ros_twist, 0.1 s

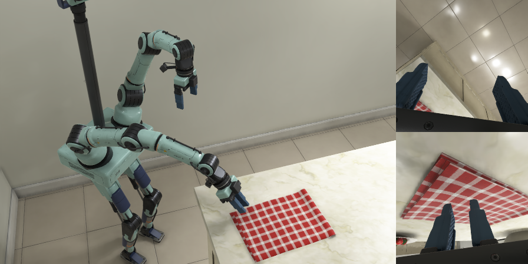R 704 -113 964, 62 5 -78, -8 100 0, 24. L 354 84 1224, 0 0 -100, 0 100 0, 94. Camera 1092 -1016 2235, -40 63 -67, 86 50 -4

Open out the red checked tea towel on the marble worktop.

right_twist: {linear: {x: 0.003, y: -0.004, z: -0.001}, angular: {x: 0.00, y: 0.00, z: 0.00}}
right_gripper: {position: 0.024}
left_twist: {linear: {x: 0.000, y: 0.000, z: 0.000}, angular: {x: 0.00, y: 0.00, z: 0.00}}
left_gripper: {position: 0.094}
